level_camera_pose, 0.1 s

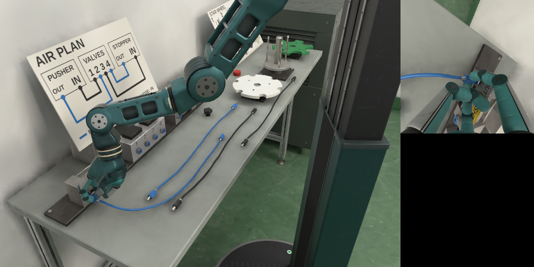R -303 664 684, -46 89 2, -75 -40 53, 21, tips 0 29 104, 12 7 150, -12 7 150. Base. Camera 1534, -2 56 83, 100 3 0
R424666421454589502425460553021t500500500i500500500m500500500 B500500500

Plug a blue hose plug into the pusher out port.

R421665422456589509425458550006i484490490m517490489
